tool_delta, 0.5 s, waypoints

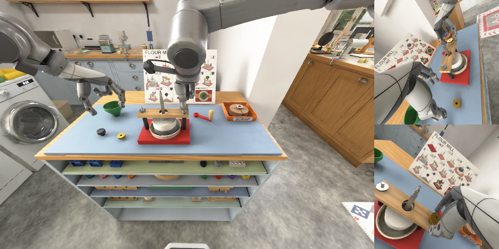R -12 237 397, 1 100 0, 1 0 100, 22, tips 14 24 135, 16 78 136, 7 47 80, -11 44 71. L -272 226 369, 0 100 0, -75 0 -66, 70, tips 12 -8 134, 26 -93 136, 7 -94 135, -11 -43 71. Camera 383, 0 63 77, 100 0 0

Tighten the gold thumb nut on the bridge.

R499500499500501413499t500500500i500499500m500500500r500500499 L500500500500500500499t500499500i500500500r500500500
